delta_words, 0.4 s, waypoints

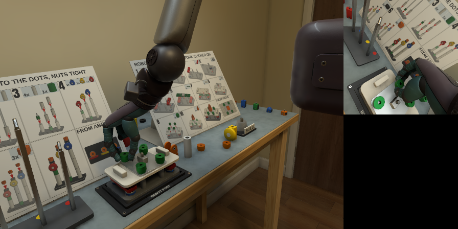R -126 254 483, 0 100 -3, -95 1 31, 15, tips 13 31 124, 23 59 125, 6 61 125, -10 43 56, -22 42 51. Base. Camera 329, -2 31 95, 100 6 0

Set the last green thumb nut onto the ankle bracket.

R left 2 up 1 away 4 tipaway 2 cw 55 tipright 1 close 15t505518494i499492497m500495498r500500500l501499500 B500500500
